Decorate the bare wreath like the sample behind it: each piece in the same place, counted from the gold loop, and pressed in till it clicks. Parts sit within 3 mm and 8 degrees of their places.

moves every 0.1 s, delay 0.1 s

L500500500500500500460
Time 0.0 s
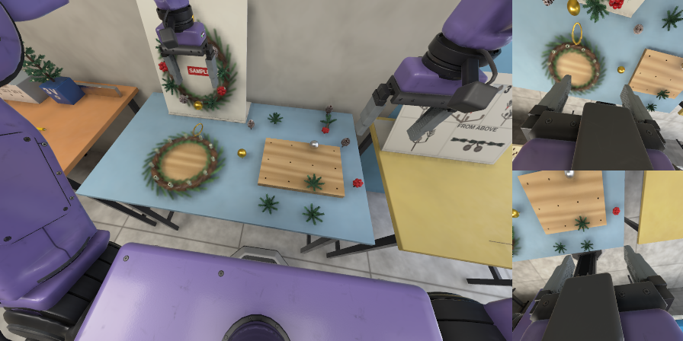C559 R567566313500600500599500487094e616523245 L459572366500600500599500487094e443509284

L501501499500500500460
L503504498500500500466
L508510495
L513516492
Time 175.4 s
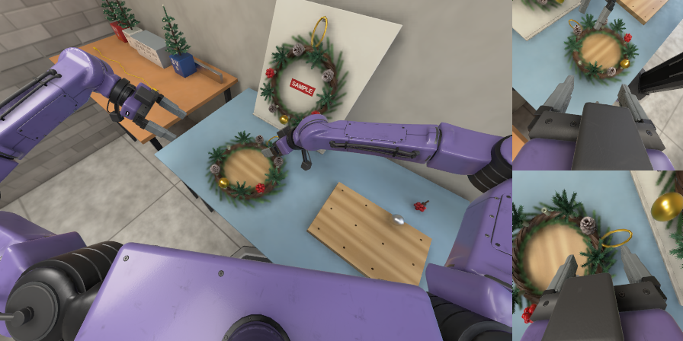C559 R517626353459580544574501567084e607558286 L443594345570571493490499400084e373566272

R520462488500498498500
R525465484499495495500
R531472481499492490500
R536479478498489487492e519492475
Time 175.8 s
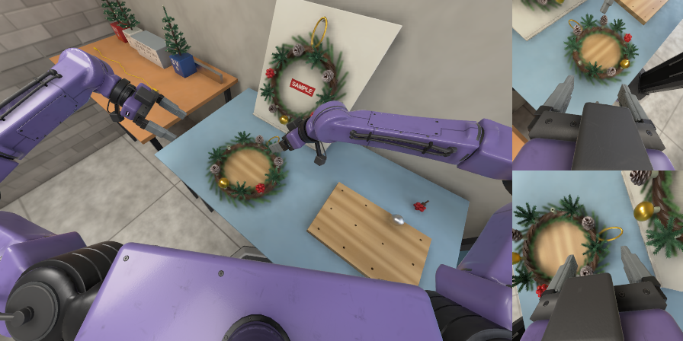C559 R524614348460581543572499570084e613553280 L443594345570571493490499400084e373566272

R539486476498487485500
R542491475498486484492
R544494475498486483500
R545495475498486483492
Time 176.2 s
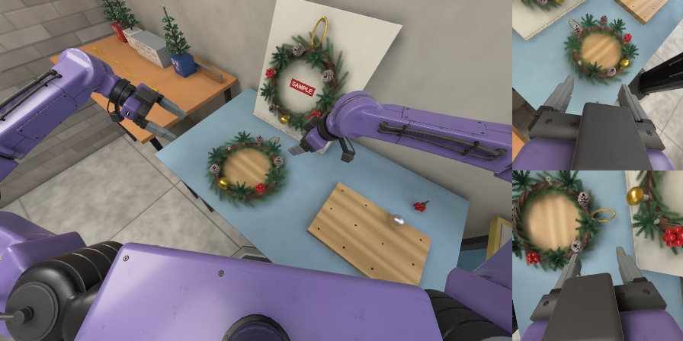C559 R537609341469588536560488579067e620551271 L443594345570571493490499400084e373566272

R545496476498486483500e516503474
R545496476498486483492
R546496475498486483500
R546495475498486483492
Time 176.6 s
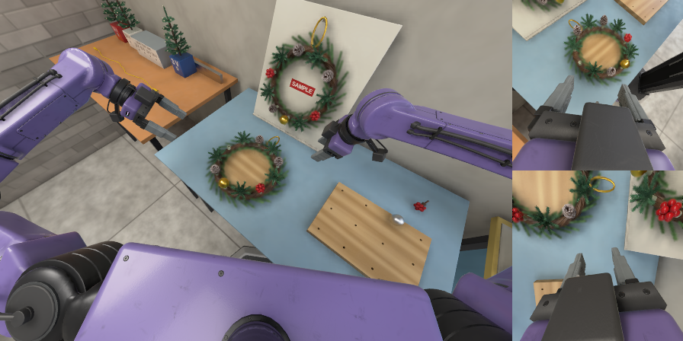C559 R552607333481593531543480588051e625551262 L443594345570571493490499400084e373566272

R546494475498486483500
R546495475497486482492
R547496476497486482500
R546496477497486482492
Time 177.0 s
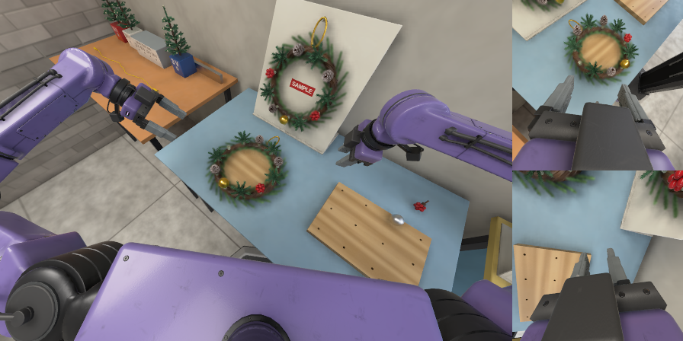C559 R567605324494596527524475594035e630553252 L443594345570571493490499400084e373566272

R547497479498486483500
R547498480498486483492
R549499482498486483500
R550500483498486483500
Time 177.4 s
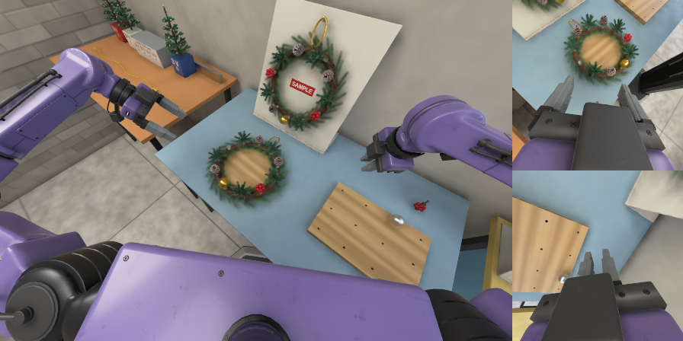C559 R582604317508596526504474596019e634558242 L443594345570571493490499400084e373566272

R550501484498486483500
R550503484498486483500
R550504485498487482500
R550505486498487482503
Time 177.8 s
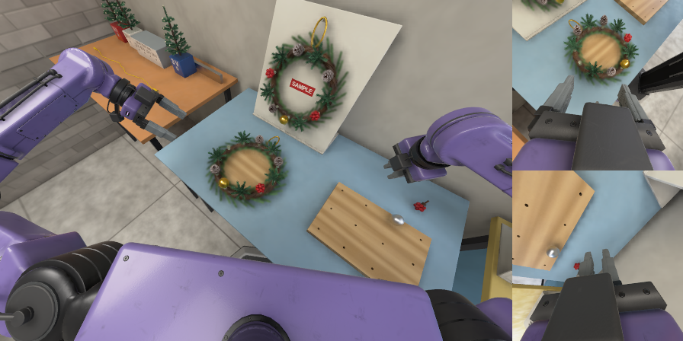C559 R599605312521594527483476596019e636566231 L443594345570571493490499400084e373566272

R550505486498487482500
R550505486498486483500
R549505487498486483496e492529465
R549505487498486483500
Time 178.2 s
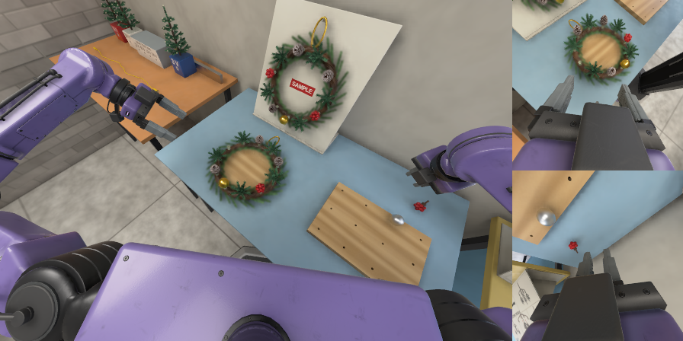C559 R615606307535589530464483592021e635577221 L443594345570571493490499400084e373566272

R550505487498487482500
R549506487498487482500
R546513489499487483500
R541521493499488485500
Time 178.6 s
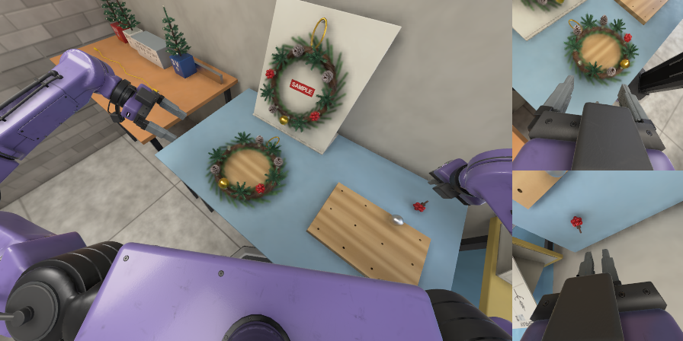C559 R631609303546582535448493585018e631587209 L443594345570571493490499400084e373566272

R533531496499492490500
R525538499
R516538500500498497500
R509534501
